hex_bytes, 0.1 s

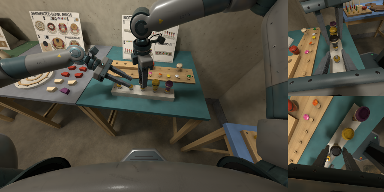R -6 368 369, 0 100 0, 31 0 -95, 50. L -82 378 378, 84 53 -11, -12 0 -99, 42. Base. Camera 470, 0 80 59, 100 0 0

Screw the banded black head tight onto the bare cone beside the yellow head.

8007FF7FC7FC8015579BD800800800800800800AC6800800800
